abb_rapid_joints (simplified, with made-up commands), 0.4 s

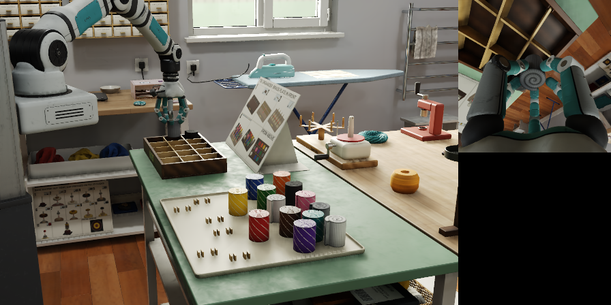R joints -30 60 66 0 53 -24, 642 343 924, 0 0 -100, 59 81 0, 45, tips 0 -30 147, 27 -9 146, 17 24 147, -19 25 147, -30 -10 147. Torso joints 780. Base. Camera -382 -1441 1396, 56 78 -28, 81 -59 -1
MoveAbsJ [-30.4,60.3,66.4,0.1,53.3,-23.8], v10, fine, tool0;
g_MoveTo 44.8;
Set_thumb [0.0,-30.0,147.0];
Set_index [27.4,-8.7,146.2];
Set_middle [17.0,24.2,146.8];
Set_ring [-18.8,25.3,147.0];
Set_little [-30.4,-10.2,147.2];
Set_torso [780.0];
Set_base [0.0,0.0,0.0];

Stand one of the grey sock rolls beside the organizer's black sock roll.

MoveAbsJ [-30.4,63.1,65.5,0.2,51.2,-23.8], v80, fine, tool0;
g_MoveTo 30.0;
Set_thumb [0.0,-17.3,142.1];
Set_index [13.9,-4.2,140.2];
Set_middle [6.4,10.6,139.8];
Set_ring [-8.9,10.1,139.7];
Set_little [-12.3,-5.0,139.9];
Set_base [-0.1,0.1,0.0];
